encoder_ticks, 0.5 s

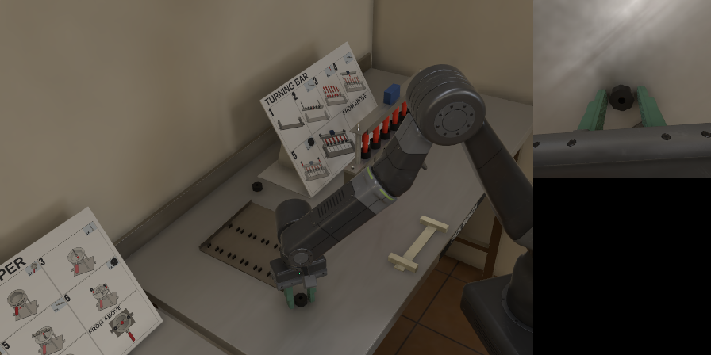R joints -82 44 85 0 50 75, 193 498 16, 0 0 -100, -13 99 0, 38. Torso joints 405. Base. Camera -615 655 962, 80 -11 -59, -20 -98 -9
1111,2552,3020,2047,2618,2903,38,405,0,0,2048

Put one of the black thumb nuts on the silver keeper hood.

1121,2536,3017,2046,2638,2873,21,405,0,0,2048
